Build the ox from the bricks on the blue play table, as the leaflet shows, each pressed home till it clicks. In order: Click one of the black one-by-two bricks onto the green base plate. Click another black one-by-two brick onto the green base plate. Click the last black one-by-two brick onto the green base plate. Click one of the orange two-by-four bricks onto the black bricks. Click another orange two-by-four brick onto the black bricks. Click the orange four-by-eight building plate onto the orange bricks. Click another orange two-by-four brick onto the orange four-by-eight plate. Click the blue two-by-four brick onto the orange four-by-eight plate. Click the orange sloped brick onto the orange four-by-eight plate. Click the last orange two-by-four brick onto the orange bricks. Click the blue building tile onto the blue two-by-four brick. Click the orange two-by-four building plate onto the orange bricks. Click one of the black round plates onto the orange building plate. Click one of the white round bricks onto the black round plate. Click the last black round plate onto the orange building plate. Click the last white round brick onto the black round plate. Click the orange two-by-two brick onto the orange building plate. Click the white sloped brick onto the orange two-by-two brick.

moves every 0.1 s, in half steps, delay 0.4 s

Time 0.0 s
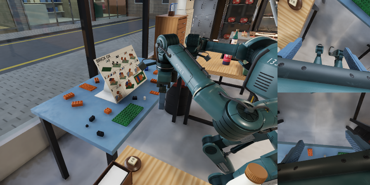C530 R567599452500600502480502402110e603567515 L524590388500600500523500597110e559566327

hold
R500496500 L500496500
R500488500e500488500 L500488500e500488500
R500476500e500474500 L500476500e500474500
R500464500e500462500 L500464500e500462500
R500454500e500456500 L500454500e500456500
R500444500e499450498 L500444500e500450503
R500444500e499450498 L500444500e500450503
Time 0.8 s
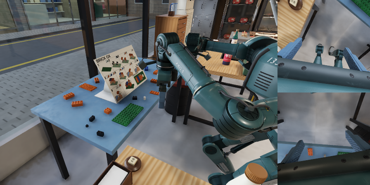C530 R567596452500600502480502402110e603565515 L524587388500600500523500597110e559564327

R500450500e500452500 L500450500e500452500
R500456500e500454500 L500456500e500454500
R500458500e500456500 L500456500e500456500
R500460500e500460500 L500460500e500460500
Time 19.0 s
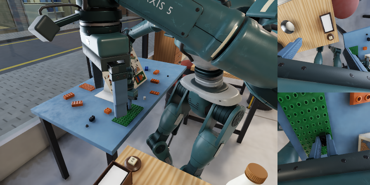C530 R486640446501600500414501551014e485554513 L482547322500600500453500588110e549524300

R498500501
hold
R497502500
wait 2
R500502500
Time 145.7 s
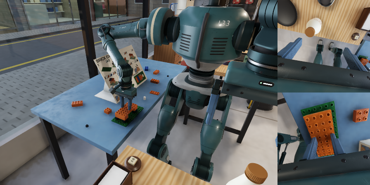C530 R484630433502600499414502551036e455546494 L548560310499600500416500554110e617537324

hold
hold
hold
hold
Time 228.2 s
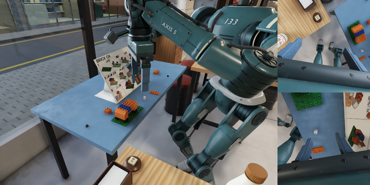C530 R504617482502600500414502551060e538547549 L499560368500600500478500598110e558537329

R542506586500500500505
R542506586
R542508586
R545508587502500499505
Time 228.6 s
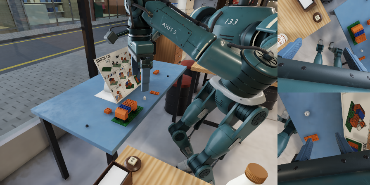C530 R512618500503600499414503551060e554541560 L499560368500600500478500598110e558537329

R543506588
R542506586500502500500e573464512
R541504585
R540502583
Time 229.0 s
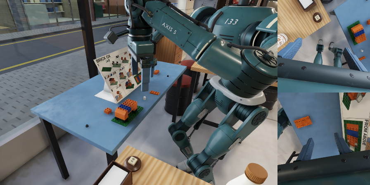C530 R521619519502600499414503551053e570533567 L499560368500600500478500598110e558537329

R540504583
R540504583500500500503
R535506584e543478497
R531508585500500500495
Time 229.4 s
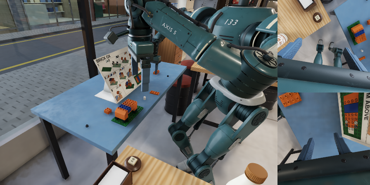C530 R530620536502600499415502552053e584525568 L499560368500600500478500598110e557537329

R525510587
R517514590
R509518592e501510502
R503524589
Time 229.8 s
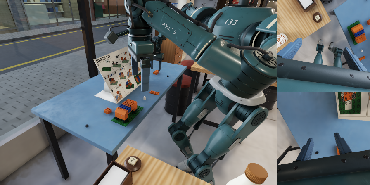C530 R537621554502600499415502552056e593520568 L499560368500600500478500598110e558537329

R501532573
R501538553
R500534533
R501526517503502500500
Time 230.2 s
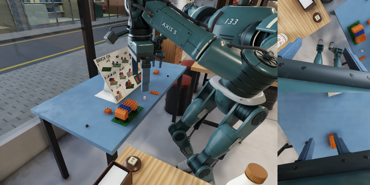C530 R541624573502600499415503552051e594521568 L499560368500600500478500598110e558537329

R502514506
hold
R501500502
hold
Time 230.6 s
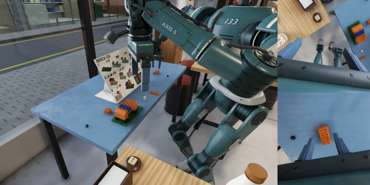C530 R541631583502600499414503552051e590524568 L499560368500600500478500598110e558537329

R500500500500500500497
R500506500
R502512499500498500496
R502522499
R499530498
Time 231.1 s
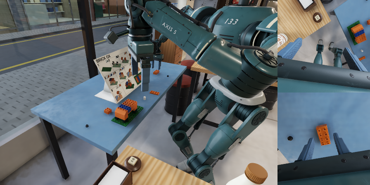C530 R541633584502600500415502553050e589525568 L499560368500600500478500598110e558537329

R499532498
R498528501
R500520500
R502514499
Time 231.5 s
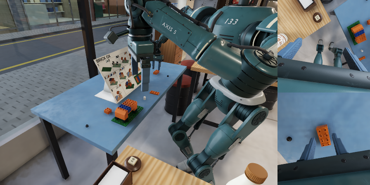C530 R541636584502600500415502552044e586526569 L499560368500600500478500598110e558537329

R502508499
hold
hold
R500500500498500501460
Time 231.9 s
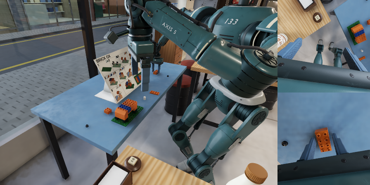C530 R541641584502600500415502552044e582528569 L499560368500600500478500598110e558537329

R500500500498500501460
R500500500500500500460
hold
hold
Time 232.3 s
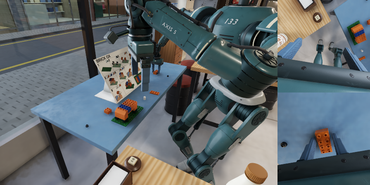C530 R541642583502600499415502552040e582529569 L499560368500600500478500598110e558537329

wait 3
R500486500
R500472500e528490501
R500450497
R502436486
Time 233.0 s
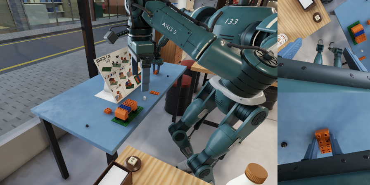C530 R541642583502600499415502552030e582529569 L499560368500600500478500598110e558537329

R502440458
R503454429
R505466412499502498500e525478496
R505472409
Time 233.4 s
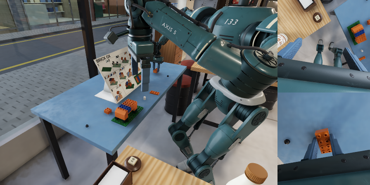C530 R541636583502600499414502552030e587527569 L499560368500600500478500598110e557537329

R499476407
R491482408
R478484410
R468486413e471522505
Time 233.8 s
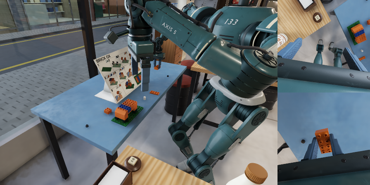C530 R542625568502600499415502553030e595519567 L499560368500600500478500598110e558537329

R461488414
R458490414
R459492415500498500500
R460492417
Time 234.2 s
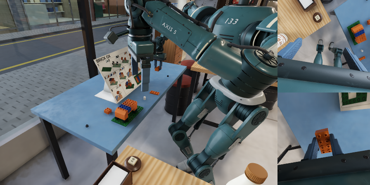C530 R540621551502600499415502553030e593519567 L499560368500600500478500598110e558537329

R460492417
R461494414
R458494414
R456492415
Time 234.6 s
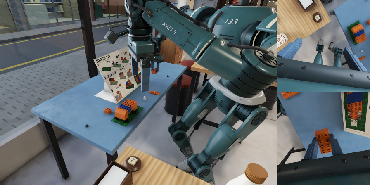C530 R531619531503600499415503552030e580527568 L499560368500600500478500598110e558537329

R456492415498498501500
R458494414
R458494414
R458492416e421530450
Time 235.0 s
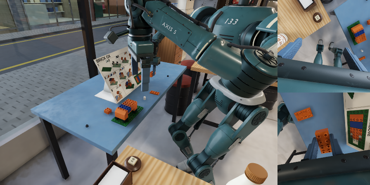C530 R522617513503600499415503552030e564536565 L499560368500600500478500598110e558537329

R459492415
R458490414
R459490412
R458492414
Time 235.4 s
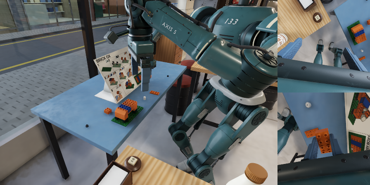C530 R514616497502600499414503551030e551543559 L499560368500600500478500598110e558537329

R461496414
R461498414
R463500414
R463502414
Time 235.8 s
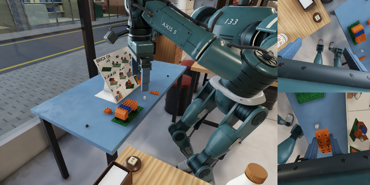C530 R504614477502600499414503551030e532549543 L499560368500600500478500598110e557537329

R465502413e459506415
R466506417
R474520437
R483536462
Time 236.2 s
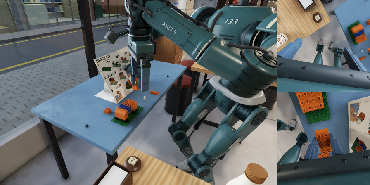C530 R497614461503600499414503551030e524552531 L499560368500600500478500598110e558537329

R492538483
R496528495
R500514500
hold
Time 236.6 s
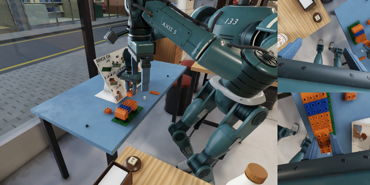C530 R490617444503600499414503551030e517555512 L499560368500600500478500598110e558537329

hold
R500502497
R501504494
R501506494
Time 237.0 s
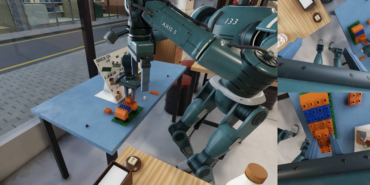C530 R489622442502600499414503551030e517557511 L499560368500600500478500598110e558537329

R502506499
R500506500
R500504500
R500504500
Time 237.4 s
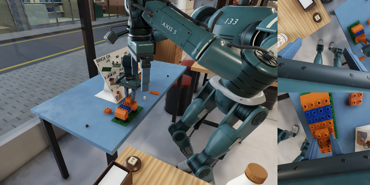C530 R489622442502600499414503551030e517557510 L499560368500600500478500598110e558537329

hold
hold
hold
hold
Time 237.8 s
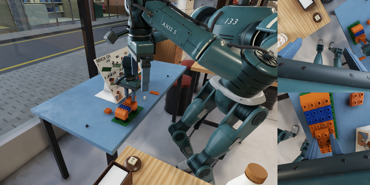C530 R489623442502600499414502551030e517558510 L499560368500600500478500598110e558537329

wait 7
R500502500
hold
hold
R498502501
hold
hold
hold
hold
hold
R498502501
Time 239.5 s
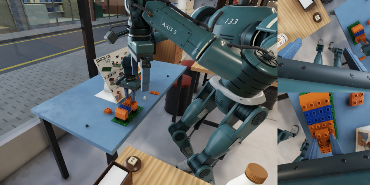C530 R489624442502600499414503551030e517558510 L499560368500600500478500598110e558537329

hold
R498504501
R500506500
R500508500
R500512500
R500516500
R500518500
R500520500
R500518500
R500520500
R500524500
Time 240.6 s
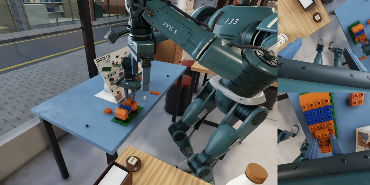C530 R489624442502600499414502551030e517558510 L500560368499600500478500598110e558537329

R500526500
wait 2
R500524500
R500520500
R500516500
R500514500
R500510500
R500508500
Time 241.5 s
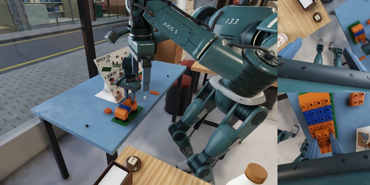C530 R489625442502600499414502551030e517558510 L500560368499600500478500598110e558537329

R500504500
R500500500
R500498500
R500494500
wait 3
R500502500
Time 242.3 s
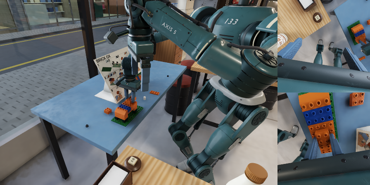C530 R489624442502600499414502551030e517558510 L499560368500600500478500598110e558537329

R500504500500500500514
hold
hold
hold
hold
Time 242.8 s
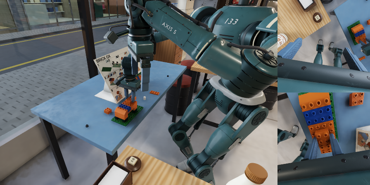C530 R489624442502600499414503551031e517558510 L499560368500600500478500598110e558537329

hold
R501486502
R502470503
R505450513500504500505
R509442528501512502508
R521454552501522502500
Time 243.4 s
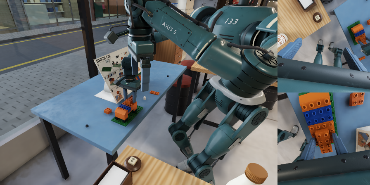C530 R489624442502600499414503551044e517558510 L499560368500600500478500598110e558537329

R531474575502530499506
R533490588500534497500
R535500590499534498507
R535506590500534500500
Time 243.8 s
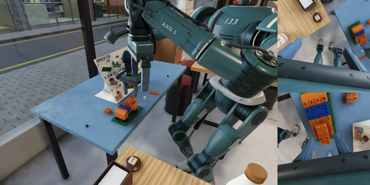C530 R491614446501600499417502556052e518553518 L499560368500600500478500598110e558537329

R535506590502534499504
R535506590502534499500
R533506588500536500500
R537504586500536500500
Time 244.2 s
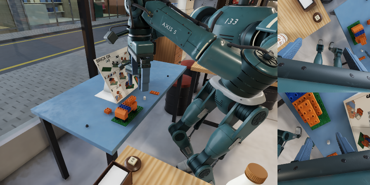C530 R498612464502600498433502574065e527551536 L499560368500600500478500598110e558537329

R539504586500536500504
R542506586502536499500
R541508585502536499500
R540508583499536498500
